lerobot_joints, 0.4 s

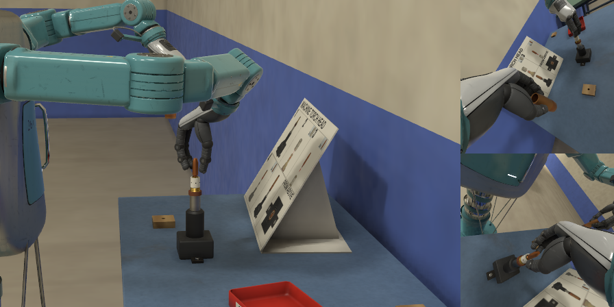R joints 94 17 -90 76 123 -75 -72, 452 -3 190, 0 0 -100, -59 81 0, 26, tips 15 26 125, 24 67 125, 6 67 125. L joints 131 86 -113 119 100 -62 -4, 425 335 279, 1 1 -100, -79 61 0, 18, tips 15 -30 124, 23 -64 125, 7 -62 124. Torso joints 327. Base. Camera 302 -1497 545, 14 97 -22, 99 -14 2
{"right_j1.pos": 93.7, "right_j2.pos": 17.1, "right_j3.pos": -90.0, "right_j4.pos": 75.9, "right_j5.pos": 122.9, "right_j6.pos": -75.2, "right_j7.pos": -72.5, "right_grip.pos": 27, "right_thumb_x.pos": 14.7, "right_thumb_y.pos": 26.4, "right_thumb_z.pos": 124.8, "right_index_x.pos": 23.9, "right_index_y.pos": 66.8, "right_index_z.pos": 125.3, "right_middle_x.pos": 6.3, "right_middle_y.pos": 67.1, "right_middle_z.pos": 125.2, "left_j1.pos": 131.0, "left_j2.pos": 85.5, "left_j3.pos": -112.6, "left_j4.pos": 119.2, "left_j5.pos": 100.4, "left_j6.pos": -62.2, "left_j7.pos": -4.3, "left_grip.pos": 19, "left_thumb_x.pos": 15.4, "left_thumb_y.pos": -29.6, "left_thumb_z.pos": 124.0, "left_index_x.pos": 23.4, "left_index_y.pos": -63.6, "left_index_z.pos": 125.1, "left_middle_x.pos": 6.6, "left_middle_y.pos": -62.4, "left_middle_z.pos": 123.9, "t1.pos": 327.0, "forward.pos": 0.0, "left.pos": 0.0, "turn_left.pos": 0.0}

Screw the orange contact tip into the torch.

{"right_j1.pos": 95.1, "right_j2.pos": -2.9, "right_j3.pos": -92.5, "right_j4.pos": 48.4, "right_j5.pos": 122.3, "right_j6.pos": -106.6, "right_j7.pos": -118.8, "right_grip.pos": 27, "right_thumb_x.pos": 14.8, "right_thumb_y.pos": 26.4, "right_thumb_z.pos": 124.8, "right_index_x.pos": 23.9, "right_index_y.pos": 66.8, "right_index_z.pos": 125.3, "right_middle_x.pos": 6.3, "right_middle_y.pos": 67.9, "right_middle_z.pos": 125.2, "left_j1.pos": 131.2, "left_j2.pos": 85.6, "left_j3.pos": -112.5, "left_j4.pos": 119.3, "left_j5.pos": 100.5, "left_j6.pos": -62.4, "left_j7.pos": -4.3, "left_grip.pos": 3, "left_thumb_x.pos": 16.6, "left_thumb_y.pos": -53.7, "left_thumb_z.pos": 115.1, "left_index_x.pos": 21.1, "left_index_y.pos": -50.3, "left_index_z.pos": 120.8, "left_middle_x.pos": 5.6, "left_middle_y.pos": -50.4, "left_middle_z.pos": 118.6, "t1.pos": 326.2, "forward.pos": 0.0, "left.pos": 0.0, "turn_left.pos": 0.0}
